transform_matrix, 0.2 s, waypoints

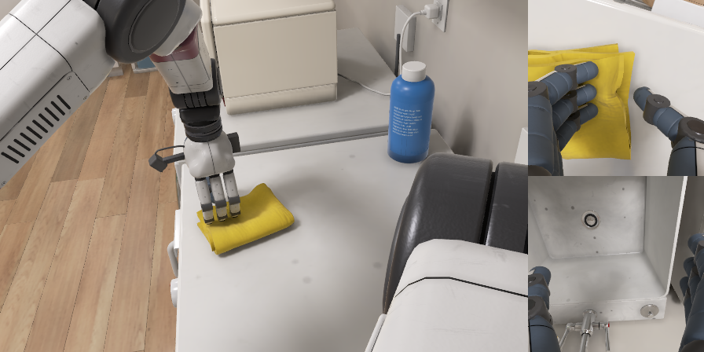R 507 22 547, 0 0 -100, 0 100 0, 126, tips 0 -75 145, 23 74 147, 0 74 147, -23 74 147. L 373 649 335, 0 0 -100, -18 98 0, 36, tips 0 27 145, 23 -25 147, 0 -27 146, -23 -25 146. Camera 430 -74 901, 3 81 -58, 99 -11 -9
right matrix: -1.000 -0.003 0.001 0.507 -0.003 1.000 0.002 0.022 -0.001 0.002 -1.000 0.547; gripper: 0.126; thumb: 0.000 -0.075 0.145; index: 0.023 0.074 0.147; middle: 0.000 0.074 0.147; ring: -0.023 0.074 0.147
left matrix: -0.985 -0.175 -0.005 0.373 -0.175 0.985 -0.004 0.649 0.006 -0.003 -1.000 0.335; gripper: 0.036; thumb: 0.000 0.027 0.145; index: 0.023 -0.025 0.147; middle: 0.000 -0.027 0.146; ring: -0.023 -0.025 0.146

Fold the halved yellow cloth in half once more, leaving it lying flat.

right matrix: -1.000 -0.002 0.001 0.507 -0.002 1.000 0.001 0.022 -0.001 0.001 -1.000 0.547
left matrix: -0.985 -0.175 -0.005 0.373 -0.175 0.985 -0.003 0.653 0.005 -0.002 -1.000 0.335; gripper: 0.038; thumb: 0.000 0.028 0.145; index: 0.023 -0.026 0.147; ring: -0.023 -0.026 0.146
